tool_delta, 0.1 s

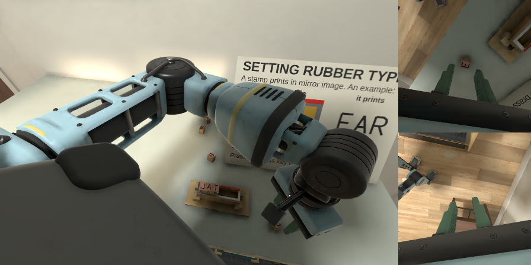R 425 324 -130, 0 100 0, 98 0 22, 29. L 182 405 135, 0 100 0, -26 0 96, 38. Base. Head 42 46. Camera 1257, 0 72 69, 100 0 0

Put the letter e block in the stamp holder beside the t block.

R500500500500500500499 L501500510 B500500500
